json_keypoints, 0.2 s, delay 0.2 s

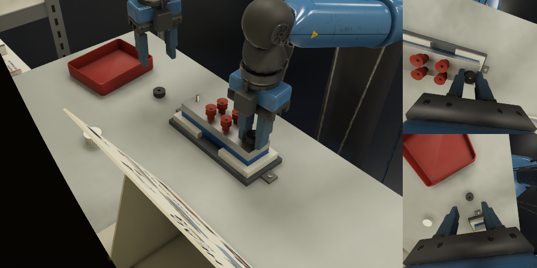R 441 -192 108, 1 0 -100, -98 22 -1, 53. L 447 89 72, 0 0 -100, -5 100 0, 27. Base. Camera 920 455 608, -51 -54 -67, -73 68 1
{"right": {"points": [440.4, -191.8, 227.9, 476.6, -199.9, 108.1, 405.5, -184.2, 107.7]}, "left": {"points": [447.2, 89.0, 192.4, 446.2, 112.1, 72.4, 448.8, 65.2, 72.5]}, "base": [0.0, 0.0, 0.000]}

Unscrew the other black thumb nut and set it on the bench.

{"right": {"points": [440.9, -191.8, 227.8, 476.8, -199.9, 107.9, 405.6, -184.2, 107.7]}, "left": {"points": [447.3, 88.8, 192.1, 441.3, 108.4, 72.1, 454.0, 68.6, 72.2]}, "base": [0.2, 0.0, 0.000]}
